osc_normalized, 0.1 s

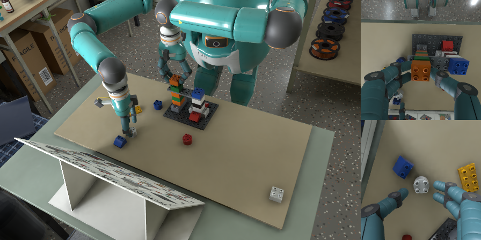R 558 -148 53, 0 0 -100, -90 -44 0, 43, tips 0 -31 145, 12 30 146, -12 29 146. L 389 -48 146, 0 -1 -100, 11 99 -1, 27, tips 0 22 145, 12 -22 146, -12 -22 147. Base. Camera 1056 305 784, -59 -31 -75, -38 92 -8

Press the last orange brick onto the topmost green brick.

[0.000, 0.000, 0.000, 0.000, 0.000, 0.000, 0.31, 0.000, 0.000, 0.000, 0.000, 0.000, 0.000, 0.000, 0.000, 0.000, 0.002, 0.004, -0.004, 0.000, 0.000, 0.000, 0.81, 0.000, 0.000, 0.000, 0.000, 0.000, 0.000, 0.000, 0.000, 0.000, 0.000, 0.000, 0.000]
